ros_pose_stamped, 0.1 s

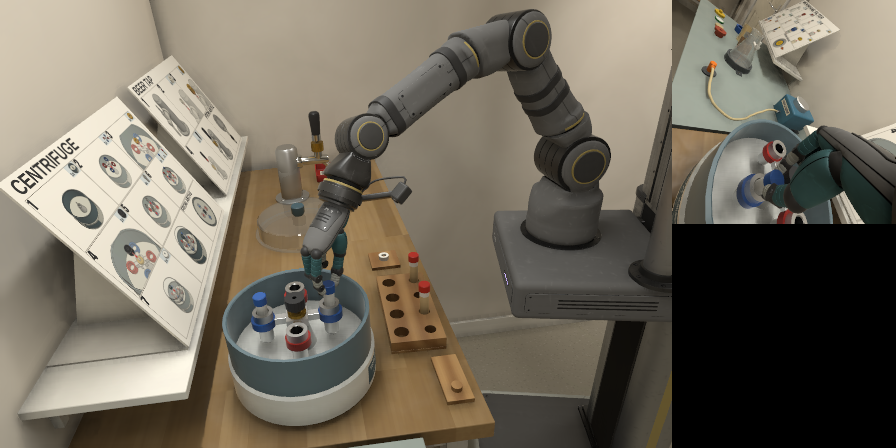R 472 349 161, 2 3 -100, 54 84 4, 7, tips 14 24 105, 13 51 106, 6 38 53. Base. Camera 339 905 563, 17 -87 -47, -99 -15 -9
pose: {position: {x: 0.4721, y: 0.3486, z: 0.1611}, orientation: {x: 0.281, y: 0.960, z: 0.018, w: 0.007}}
gripper: {position: 0.0074}
thumb: {thumb_x: 0.0136, thumb_y: 0.0245, thumb_z: 0.1048}
index: {index_x: 0.0135, index_y: 0.0511, index_z: 0.1058}
middle: {middle_x: 0.0056, middle_y: 0.0378, middle_z: 0.0531}
base: {forward: 0.0000, left: 0.0000, turn_left: 0.000}

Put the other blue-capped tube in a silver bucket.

pose: {position: {x: 0.4720, y: 0.3487, z: 0.1540}, orientation: {x: 0.281, y: 0.960, z: 0.018, w: 0.007}}
gripper: {position: 0.0000}
thumb: {thumb_x: 0.0148, thumb_y: 0.0347, thumb_z: 0.1023}
index: {index_x: 0.0149, index_y: 0.0406, index_z: 0.1026}
middle: {middle_x: 0.0056, middle_y: 0.0378, middle_z: 0.0530}
base: {forward: 0.0000, left: 0.0001, turn_left: 0.000}
